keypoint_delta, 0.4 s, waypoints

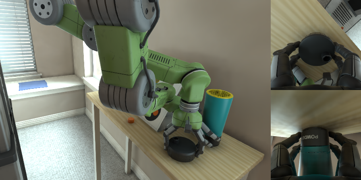R 313 391 585, 79 62 -6, 8 0 100, 69, tips 18 -45 147, 18 40 146, -18 40 147, -18 -43 147. L 183 391 502, 1 100 0, -96 1 28, 85, tips 18 53 147, 18 -48 147, -18 -49 147, -18 53 147. Base. Camera 420, 2 35 94, 100 -5 0

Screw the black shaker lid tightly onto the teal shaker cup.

R500500500501500515498500486t500513499i500477496m500478495r500527495 L508440478514500496486500504t500487500i500524498m500525498r500472498 B500500500
